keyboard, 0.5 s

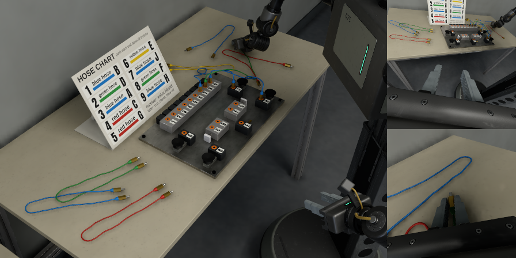R 216 1218 1972, -39 49 78, 89 0 45, 14. L 310 903 750, -44 50 75, 86 0 50, 40. Base. Camera 1232, 1 67 74, 100 -1 0

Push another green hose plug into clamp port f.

R> a3 r17 s3 k1 q1 l1 x13
